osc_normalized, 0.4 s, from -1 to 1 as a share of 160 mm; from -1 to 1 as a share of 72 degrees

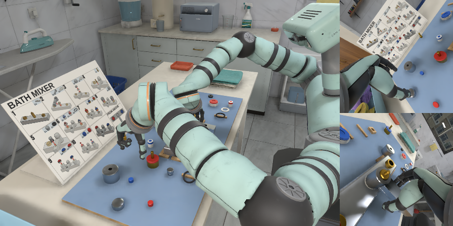R 501 -2 78, -9 -3 -100, -1 -100 3, 53, tips 13 6 105, 18 72 105, 3 72 106. L 571 326 180, 0 0 -100, -98 21 0, 37, tips 13 -5 105, 12 -73 105, 5 -37 62. Base. Camera 264 759 587, 36 -79 -50, -92 -40 -3

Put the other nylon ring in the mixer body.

[-0.001, -0.005, 0.100, 0.000, 0.000, 0.000, -0.29, -0.003, 0.008, -0.001, 0.000, 0.000, 0.000, 0.000, 0.000, 0.000, 0.000, 0.000, 0.000, 0.000, 0.000, 0.000, 0.07, 0.000, 0.000, 0.000, 0.000, 0.000, 0.000, 0.000, 0.000, 0.000, 0.000, 0.000, 0.000]
